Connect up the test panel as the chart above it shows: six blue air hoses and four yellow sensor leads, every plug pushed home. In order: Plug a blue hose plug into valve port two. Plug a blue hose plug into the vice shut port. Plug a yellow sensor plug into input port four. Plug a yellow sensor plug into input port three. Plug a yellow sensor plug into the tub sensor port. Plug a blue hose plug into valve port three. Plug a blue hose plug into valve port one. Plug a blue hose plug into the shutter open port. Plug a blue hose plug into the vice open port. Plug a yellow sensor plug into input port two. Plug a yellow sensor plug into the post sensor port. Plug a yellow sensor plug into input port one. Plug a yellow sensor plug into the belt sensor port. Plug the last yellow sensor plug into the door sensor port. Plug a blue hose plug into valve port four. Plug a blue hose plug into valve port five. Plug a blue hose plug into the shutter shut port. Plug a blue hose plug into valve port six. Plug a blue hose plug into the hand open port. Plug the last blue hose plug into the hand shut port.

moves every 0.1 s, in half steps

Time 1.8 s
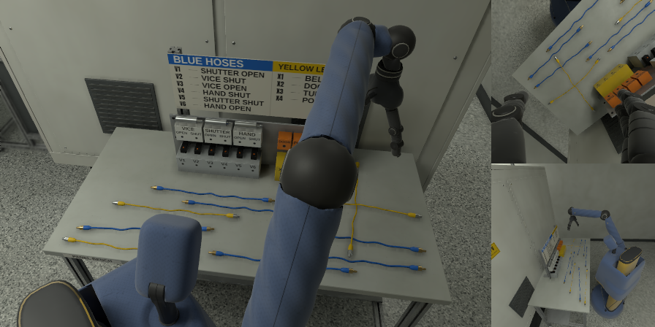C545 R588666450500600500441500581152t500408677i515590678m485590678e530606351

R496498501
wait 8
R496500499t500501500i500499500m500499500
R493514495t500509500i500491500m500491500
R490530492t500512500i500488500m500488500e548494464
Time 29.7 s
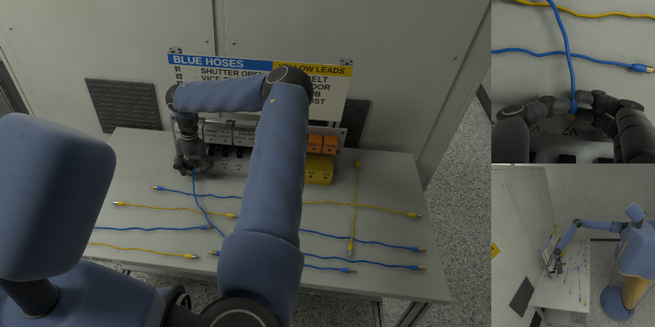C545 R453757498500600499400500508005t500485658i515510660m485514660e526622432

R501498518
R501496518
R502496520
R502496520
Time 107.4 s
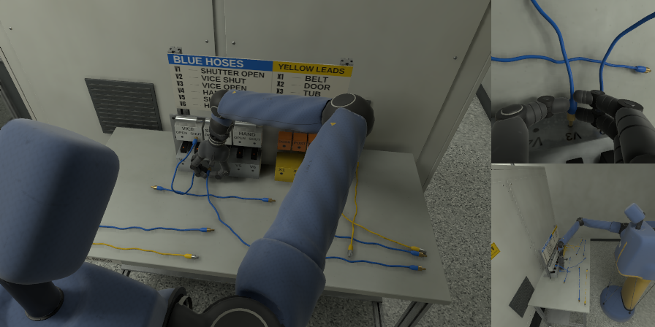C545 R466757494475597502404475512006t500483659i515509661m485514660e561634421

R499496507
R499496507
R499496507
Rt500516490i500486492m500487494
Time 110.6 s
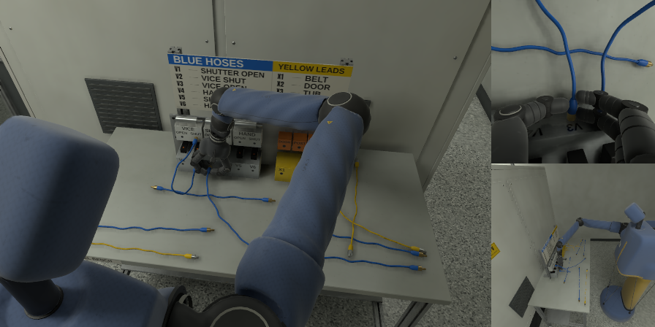C545 R466757497475597502404475512012t500481658i515515659m485517659e559633422

Rt500493501i500511500m500508501
Ri500505501m500504501
Rt500499500i500501501
Ri500499500
Rt500501500m500499500
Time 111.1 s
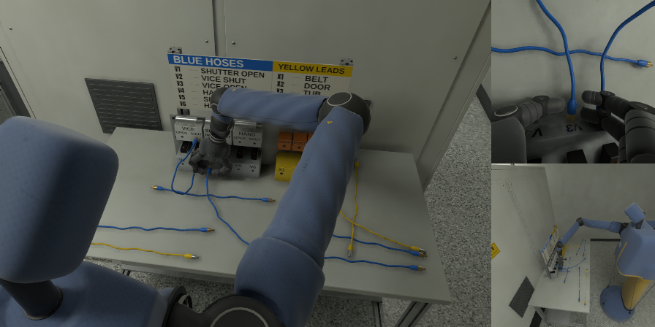C545 R466757497475597502404475512023t500477659i515522660m485522660e559633422

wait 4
R498496496
R498486496
R498472496
R501454490500500496500
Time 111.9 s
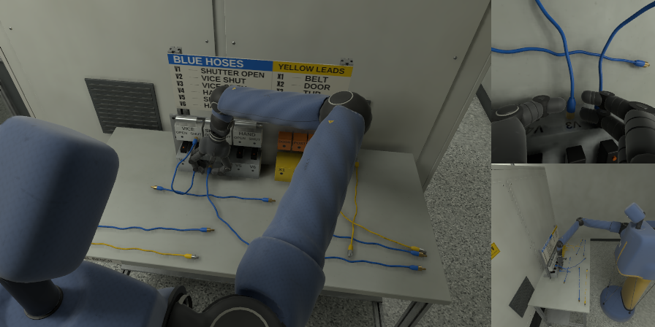C545 R466754497476597502404475512023t500477659i515522660m485521660e559632422

R505438484499500489500e489454501
R513432474498500480500e477438503
R518430465497504474500e466430505
R516444457497510477500m500502500
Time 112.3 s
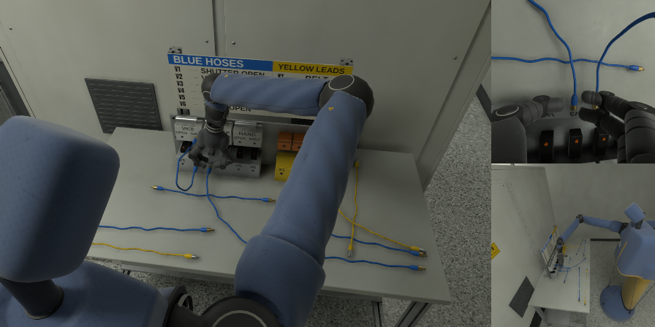C545 R470742492488599501402488513022t500477659i515522660m485520660e557620422

R513460452497516481500
R511484444497526486500m500501500
R509494436496538488500
R504508423496556493500e521514493
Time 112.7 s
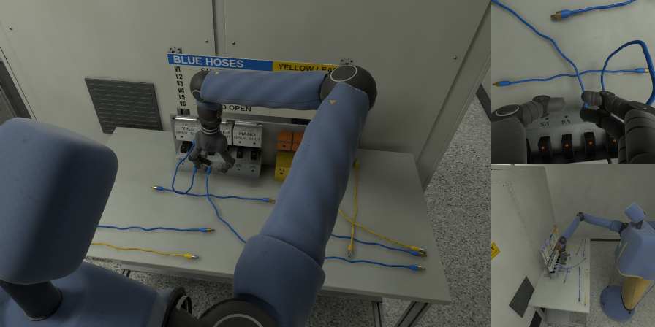C545 R473737481498600501405498532023t500477659i515522660m485522660e558615420

R502518415496570497500e533526489
R502528408497580499500
R502530408498582501500
R501532409498582501500e536546487
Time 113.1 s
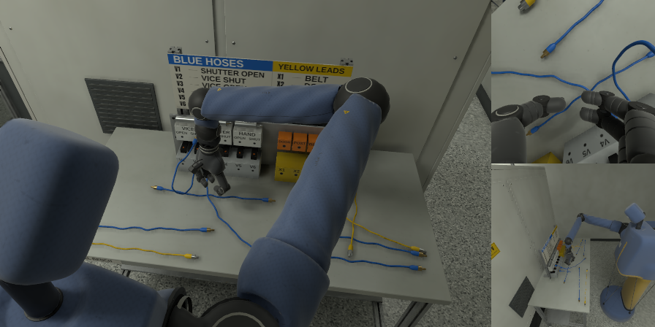C545 R474742462499600501437499578023t500477659i515522660m485522660e566622417

R502534410497580499500e535540488
R500532416499574498500e519516492
R499528423500562500500e516502491
R500522436498542501500e516504491
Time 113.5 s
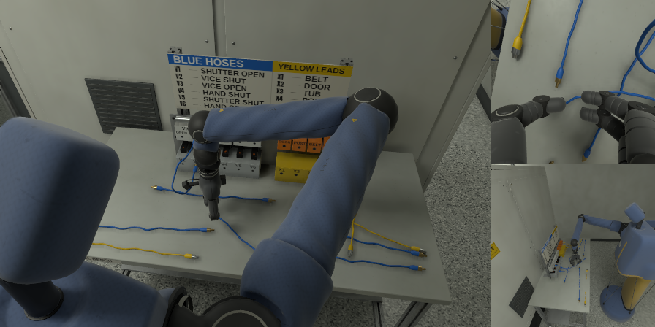C545 R474749445500600501486499599023t500477659i515522660m485522660e571626415

R501514456498520501500
R500508475498508501500
hold
hold
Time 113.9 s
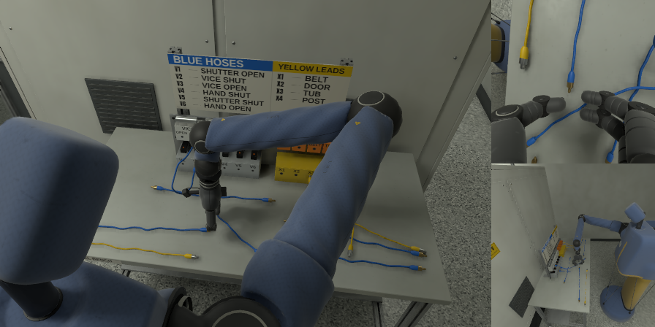C545 R475752439499600500496500600023t500477659i515522660m485522660e572627414

hold
R489506497499500498500
R478516494499504498500
R467528490499506498500
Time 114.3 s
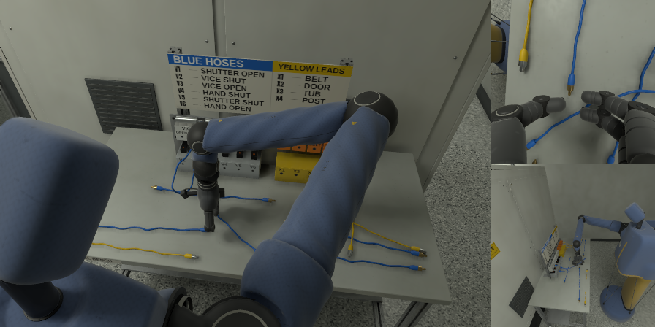C545 R472754438500600500496500600023t500477659i515522660m485522660e570629416

R465534490502506499500
R467534490502506499500e480556513
R475532491500506500500e497592504
R484530495e504586498
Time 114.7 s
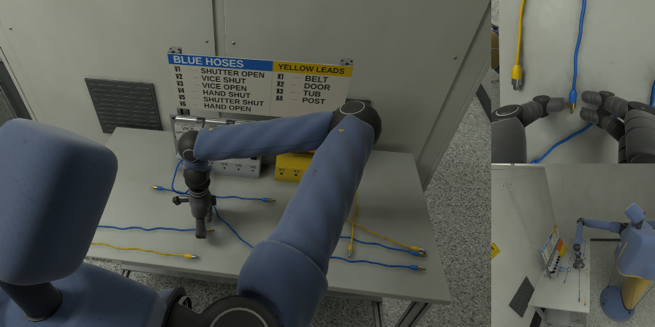C545 R466761437500600500501500600023t500477659i515522660m485522660e566641419

R492530498e496538505
R496526497502500499500e491498505
R496516497e491488505
R496506497e498494501
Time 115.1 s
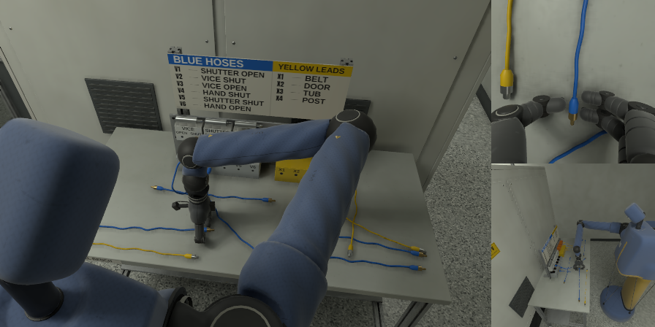C545 R465767437501600500502500600022t500477658i515522660m485522660e564644420

Re502498499
hold
hold
Rt500504500i500496500m500495500
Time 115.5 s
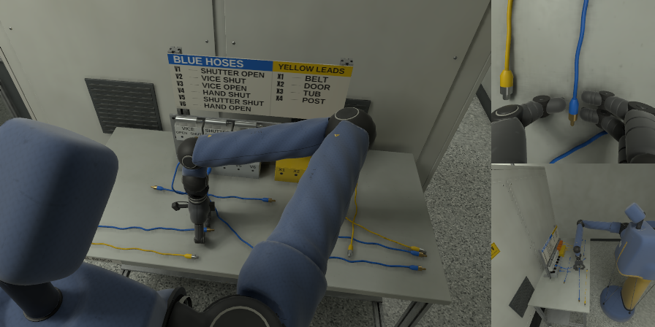C545 R465767437501600500501500600022t500477658i515522660m485522660e564643420

hold
R499500498t500504500i500496500
Rt500503501i500496501m500496501
Rt500503501i500496501m500496501
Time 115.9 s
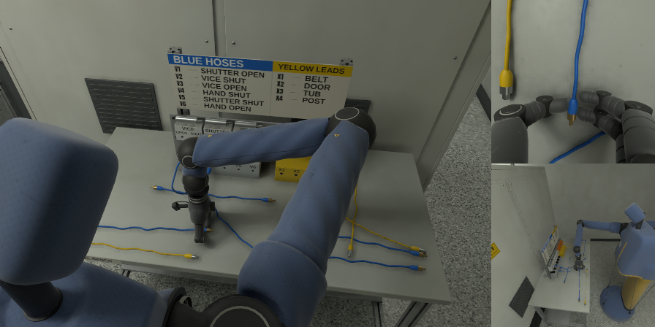C545 R465767437500600500501500600012t500482658i515517660m485517660e564643420

Ri500496500m500496500
Rt500498500i500495500m500501500
Ri500495500
Ri500495500
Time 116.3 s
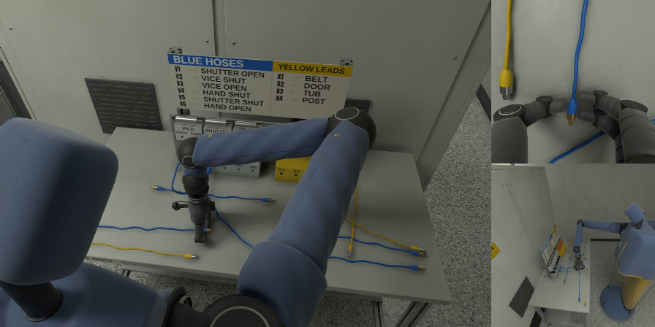C545 R465767437501600500501500600011t500481658i515512660m485516660e564643420

Ri500495500
Ri500495500
Rt500501500i500499500
Rt500508497i500496498m500494498
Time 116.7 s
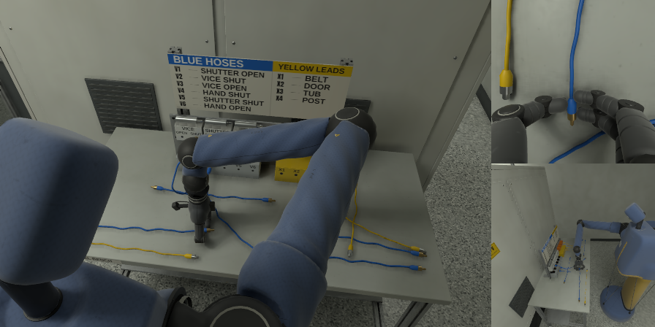C545 R465767437500600500502500600011t500480658i515509660m485517660e564643420

Rt500515493i500490494m500489495
Rt500520488i500485490m500484491
Ri500485491m500485492
Rt500518489m500485492
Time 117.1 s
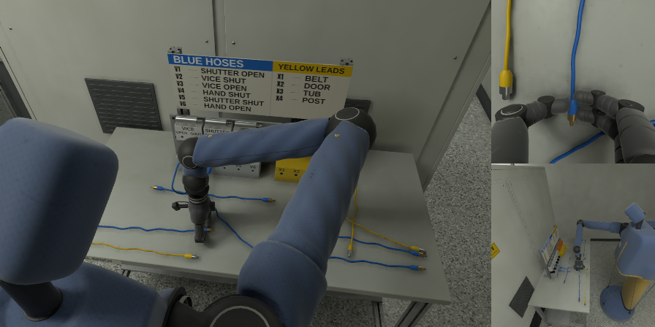C545 R465767437500600500502500600005t500484657i515509659m485515659e564643420

Rt500516491i500486492m500486493
Rt500517489i500484491m500485492
hold
hold
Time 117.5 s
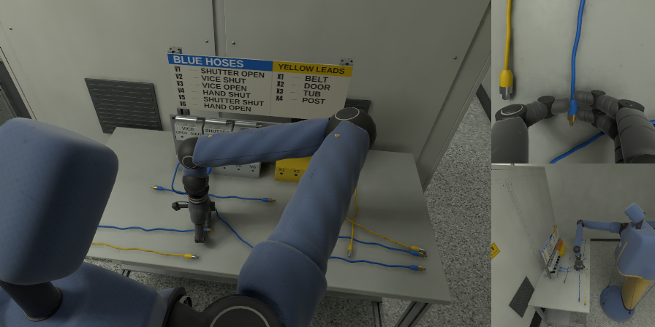C545 R465767437500600500501500600005t500484657i515510659m485515659e564643420

hold
hold
hold
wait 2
R497490499e509516495
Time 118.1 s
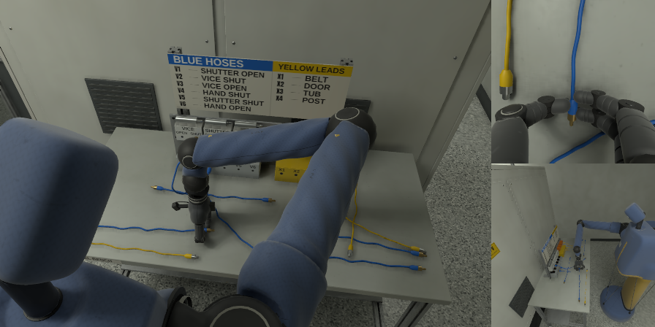C545 R465767437500600500501500600005t500485657i515510659m485515659e564643420

R497472499e518528490
R490446503t500515492i500486493m500487494e517550489
R479420511t500513493i500488494m500488495e506544494
R468402522497498499500t500515491i500486492m500486493e484490509
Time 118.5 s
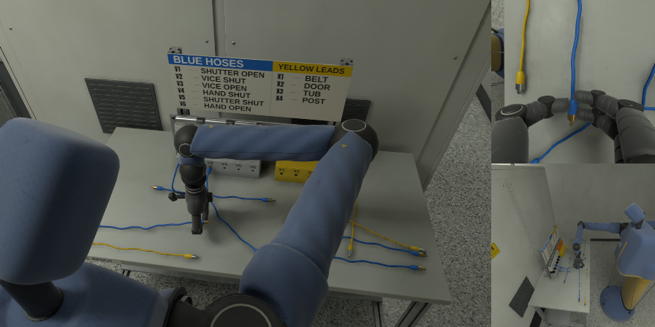C545 R463754438500600500501500600006t500484658i515510660m485515660e566650418

R454388529499494498500t500517490i500484491m500485492e461428524
R441378534501490497500t500518489i500483490m500484491e445388528
R431380537501480497500t500517490i500485491m500485492e435390526
R427384542500472500500t500514493i500487493m500488494e434400520
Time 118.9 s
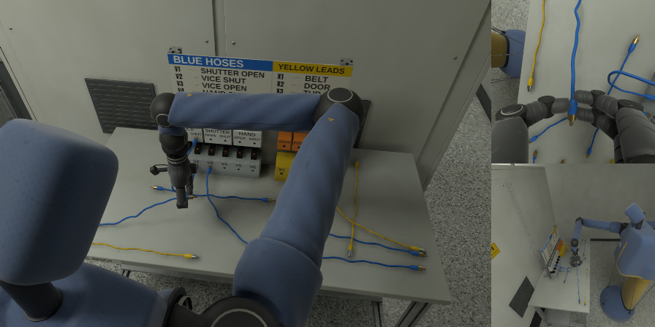C545 R451730446501600500490500600005t500484658i515509660m485514660e555631424

R424390548500466500500t500513493i500488493e425406518
R427406546500462500500e425414513
R438430545500460500500t500514491i500487492m500487493e429408504
R450454546500458500500t500516490i500485491m500486492e434398495
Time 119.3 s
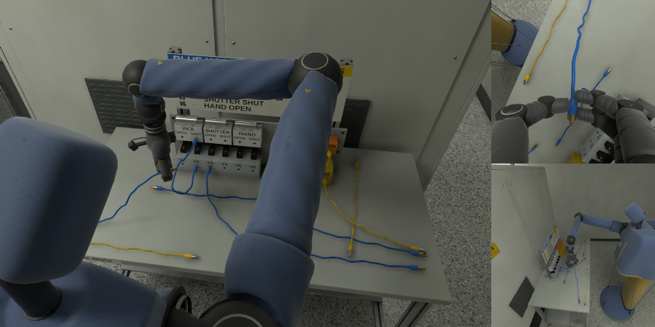C545 R437713457501600500463501593005t500484658i515510661m485514660e540610426

R461484551500448500500t500518489i500484490m500484491e437398489
R471508556501440502500t500519489i500483490e434414488
R480534568501430502500e437456498
R485552574500422500500e439498510
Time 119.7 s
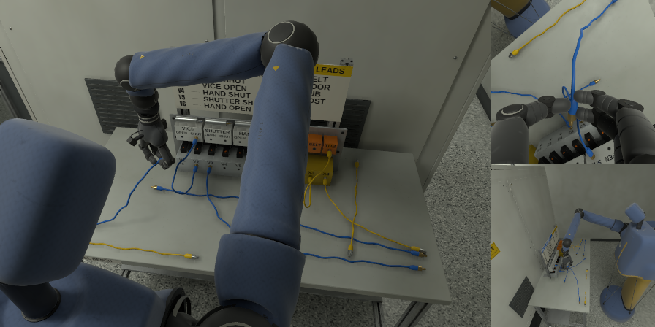C545 R431716470502600499425502566005t500485658i515510661m485514660e524593425

R488564579497424495500e419520519
R490572578495430487500e393528521
R492582570495440478500e368542521
R495588562498452471500e369572523
